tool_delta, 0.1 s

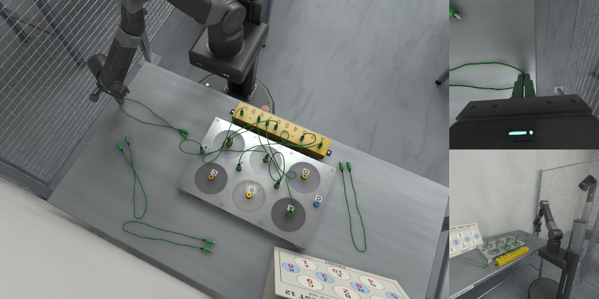R -431 1168 693, 0 100 0, -90 0 44, 2. Base. Camera 1195, 0 93 38, 100 0 0

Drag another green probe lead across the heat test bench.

R500501510500500500498 B500500500
